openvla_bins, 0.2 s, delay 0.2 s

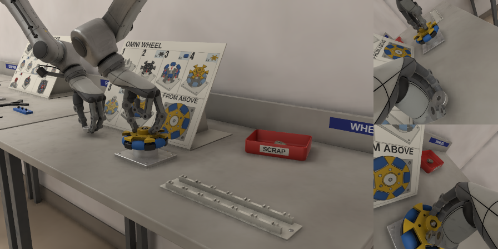R -102 5 874, 1 96 27, 98 4 -20, 27, tips 15 30 134, 26 73 136, 6 72 135, -11 47 60. L -287 6 1074, 0 97 26, -83 -14 54, 21, tips 15 -31 134, 26 -70 135, 7 -66 134, -11 -46 60. Camera 1114, 0 -96 -26

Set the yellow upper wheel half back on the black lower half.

128 129 129 128 128 128 69 128 120 130 129 133 129 128 132 129 128 128 128 128 128 128 128 128 128 16 128 128 128 128 128 128 128 128 128 128 128 128
